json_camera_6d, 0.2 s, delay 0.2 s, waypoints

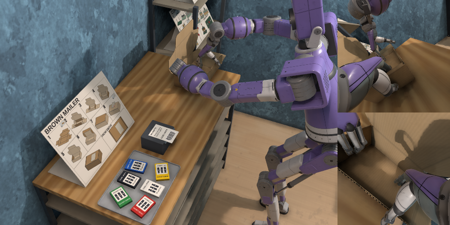R 228 -260 2046, 38 77 51, -85 7 52, 96, tips 15 -12 123, 21 105 124, 4 107 125, -12 107 122. L 116 -143 1928, 4 68 73, -46 66 -59, 5, tips 15 -39 122, 23 -59 124, 4 -60 124, -12 -60 120. Base. Camera 2067, 0 -73 -68
{"right": {"position": [0.228, -0.260, 2.046], "rotation": [-0.368, 0.635, -0.680, -0.850, 0.068, 0.523], "gripper": 0.096, "thumb": [0.015, -0.012, 0.123], "index": [0.021, 0.105, 0.124], "middle": [0.004, 0.107, 0.125], "ring": [-0.012, 0.107, 0.122]}, "left": {"position": [0.116, -0.143, 1.928], "rotation": [0.887, 0.313, -0.340, -0.461, 0.659, -0.594], "gripper": 0.005, "thumb": [0.015, -0.039, 0.122], "index": [0.023, -0.059, 0.124], "middle": [0.004, -0.060, 0.124], "ring": [-0.012, -0.060, 0.120]}, "base": [0.000, 0.000, 0.000]}

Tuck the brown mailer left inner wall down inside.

{"right": {"position": [0.230, -0.256, 2.051], "rotation": [-0.369, 0.633, -0.680, -0.843, 0.079, 0.532], "gripper": 0.096, "thumb": [0.016, -0.007, 0.124], "index": [0.021, 0.105, 0.124], "middle": [0.004, 0.115, 0.124], "ring": [-0.012, 0.106, 0.122]}, "left": {"position": [0.116, -0.142, 1.930], "rotation": [0.887, 0.310, -0.343, -0.460, 0.661, -0.593], "gripper": 0.000, "thumb": [0.020, -0.072, 0.104], "index": [0.020, -0.036, 0.114], "middle": [0.005, -0.048, 0.119], "ring": [-0.012, -0.055, 0.119]}, "base": [0.000, 0.000, 0.000]}
